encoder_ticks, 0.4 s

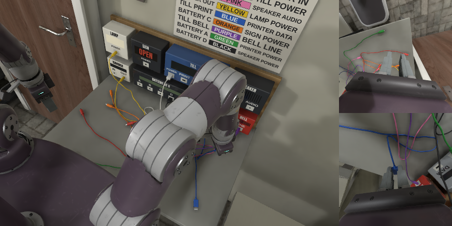R joints 12 35 37 86 8 8 26, 489 -273 91, 23 -3 -97, 69 71 15, 16. L joints 30 -19 54 119 16 22 -69, 274 285 212, 11 -5 -99, 42 91 0, 23. Torso joints 781. Base. Camera -50 -307 896, 57 26 -78, 48 -88 6
2181,2449,2472,3030,2139,2134,2340,16,2390,1834,2666,3402,2226,2301,1258,23,781,0,0,2048

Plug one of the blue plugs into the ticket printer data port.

2107,2469,2553,2897,2195,2104,2051,0,2390,1835,2666,3402,2227,2302,1258,23,781,0,0,2048
